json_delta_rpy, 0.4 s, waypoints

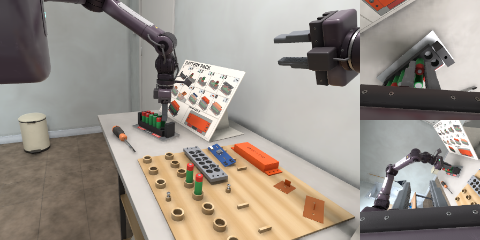R 544 -199 368, 0 100 -8, 43 -8 -90, 36. L 535 292 71, 0 0 -100, -50 -87 0, 17. Base. Camera 118 -520 389, 49 81 -34, 86 -50 5

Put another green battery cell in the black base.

{"right": {"position": {"x": 0.6, "y": 0.3, "z": -0.2}}, "left": {"position": {"x": 0.4, "y": 0.0, "z": -1.8}, "rotation": {"roll": -0.2, "pitch": -0.4, "yaw": 0.0}, "grip": 0.29}, "base": {"forward": 0.0, "left": 0.1, "turn_left": 0.0}}
